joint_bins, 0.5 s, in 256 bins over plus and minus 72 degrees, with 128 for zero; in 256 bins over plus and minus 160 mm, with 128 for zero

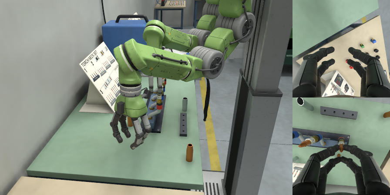R joints -51 -9 45 76 120 148 72, 333 113 185, 0 0 -100, -15 99 0, 6, tips 19 -10 146, 18 11 146, -18 4 146, -18 -6 146. L joints 44 -17 59 70 127 137 53, 370 486 201, 4 7 -100, -86 50 0, 34, tips 18 25 147, 18 -25 146, -18 -25 146, -18 25 146. Torso joints 846. Base. Camera 230 1089 652, 13 -88 -45, -99 -13 -3

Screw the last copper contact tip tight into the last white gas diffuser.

129 130 120 138 122 135 170 0 128 128 128 128 128 128 128 128 128 128 128 128 128 128 128 128 128 128 128 69 128 128 128 128 128 128 128 128 128 128 128 128 128 128 128 128
